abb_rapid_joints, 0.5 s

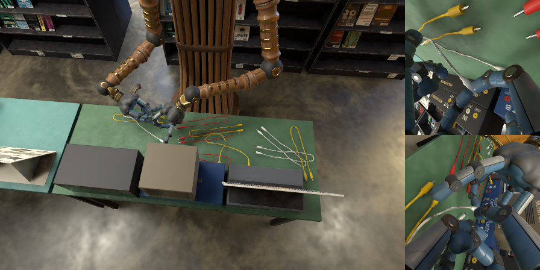R joints -7 -11 38 101 74 -98 -34, 490 -250 901, 36 85 -38, 85 -14 50, 0, tips 0 17 152, 17 0 179, 0 -24 111, -18 0 179. L joints 44 32 -108 104 24 -46 0, 533 -197 882, 33 -66 -68, -19 66 -73, 5, tips 0 13 162, 116 0 177, 0 -12 161, -116 0 177. Torso joints 499. Base. Camera 1098 122 2061, -41 -6 -91, -9 100 -3
T_ROB_R: MoveAbsJ [-6.8,-10.6,38.5,101.1,74.4,-98.3,-33.6], vmax, fine, tool0;
T_ROB_R: g_MoveTo 0.0;
T_ROB_R: Set_thumb [0.0,17.2,151.8];
T_ROB_R: Set_index [17.2,-0.1,179.1];
T_ROB_R: Set_middle [-0.1,-24.0,111.0];
T_ROB_R: Set_ring [-17.7,-0.2,179.2];
T_ROB_L: MoveAbsJ [44.1,31.5,-108.1,104.3,24.5,-45.7,-0.2], vmax, fine, tool0;
T_ROB_L: g_MoveTo 5.3;
T_ROB_L: Set_thumb [0.0,13.0,161.9];
T_ROB_L: Set_index [115.6,-0.2,176.7];
T_ROB_L: Set_middle [0.2,-12.0,161.1];
T_ROB_L: Set_ring [-115.5,0.3,177.2];
Set_torso [499.2];
Set_base [0.0,0.0,0.0];

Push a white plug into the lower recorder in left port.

T_ROB_R: MoveAbsJ [-6.9,-10.8,38.0,101.2,74.4,-97.6,-33.5], vmax, fine, tool0;
T_ROB_R: Set_thumb [0.0,19.2,150.8];
T_ROB_R: Set_index [17.0,-0.1,179.0];
T_ROB_R: Set_middle [-0.1,-25.7,113.1];
T_ROB_R: Set_ring [-17.6,0.6,179.2];
T_ROB_L: MoveAbsJ [44.2,31.9,-108.4,104.2,25.1,-45.0,-0.6], vmax, fine, tool0;
T_ROB_L: g_MoveTo 0.0;
T_ROB_L: Set_thumb [0.0,11.0,159.9];
T_ROB_L: Set_index [117.1,-0.2,176.7];
T_ROB_L: Set_middle [-0.8,-7.9,158.2];
T_ROB_L: Set_ring [-117.0,0.3,176.2];
